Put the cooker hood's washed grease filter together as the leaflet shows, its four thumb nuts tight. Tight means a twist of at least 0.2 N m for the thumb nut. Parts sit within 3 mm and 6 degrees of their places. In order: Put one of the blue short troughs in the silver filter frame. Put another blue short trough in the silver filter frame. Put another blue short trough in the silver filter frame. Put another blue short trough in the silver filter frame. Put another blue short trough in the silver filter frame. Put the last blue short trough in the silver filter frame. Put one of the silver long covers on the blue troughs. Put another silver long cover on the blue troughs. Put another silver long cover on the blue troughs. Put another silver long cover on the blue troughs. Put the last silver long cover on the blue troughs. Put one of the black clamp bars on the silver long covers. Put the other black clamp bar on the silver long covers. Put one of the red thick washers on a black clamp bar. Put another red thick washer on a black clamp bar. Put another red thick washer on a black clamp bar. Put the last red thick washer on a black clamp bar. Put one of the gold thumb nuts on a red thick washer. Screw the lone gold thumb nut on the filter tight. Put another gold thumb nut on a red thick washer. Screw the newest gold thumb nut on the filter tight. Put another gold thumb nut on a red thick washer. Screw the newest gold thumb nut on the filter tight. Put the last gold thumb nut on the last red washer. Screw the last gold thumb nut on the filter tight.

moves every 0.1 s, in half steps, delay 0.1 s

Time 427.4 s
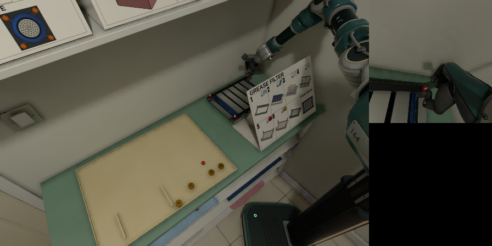C549 R583679505500600500483500599011t518528607i517566608m506543574r490540566l479539559e623566442

R500492492
hold
hold
hold
R492496484t500497500i500503500
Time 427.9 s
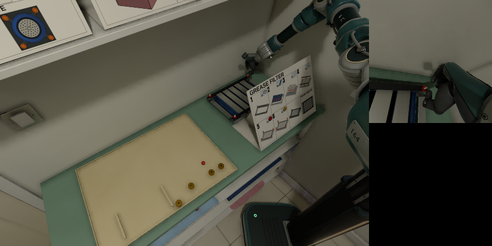C549 R583677504500600500483500599011t518528607i517566608m506543574r490540566l479539559e625564441

R479496468
R463494449
R451492435e506506500
R443490431
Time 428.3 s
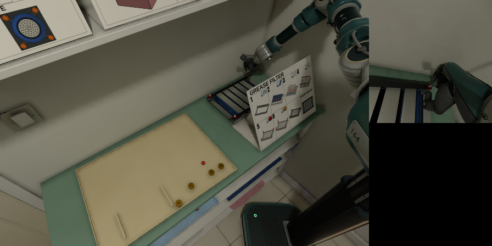C549 R579676498500600500483500599015t518526607i517568608m506543574r490540566l479539559e626564441

R443492433
R445496433t499500500
R445496433
R443496437500498498500
